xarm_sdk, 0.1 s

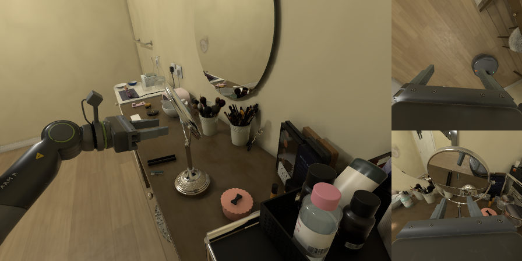R 364 -400 248, 77 -60 -21, -61 -79 0, 49. L 470 642 559, 0 0 -100, 0 -100 0, 110. Camera -22 -661 484, 80 33 -49, 33 -94 -9
right.set_servo_cartesian([363.7, -399.8, 247.8, 179.3, -77.9, -37.2])
right.set_gripper_position(379)
left.set_servo_cartesian([470.0, 641.6, 558.9, 179.9, 0.1, 0.0])
left.set_gripper_position(850)

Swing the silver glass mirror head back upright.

right.set_servo_cartesian([363.5, -400.5, 253.8, 179.2, -77.9, -37.3])
left.set_servo_cartesian([469.8, 641.8, 564.8, 180.0, 0.1, 0.0])
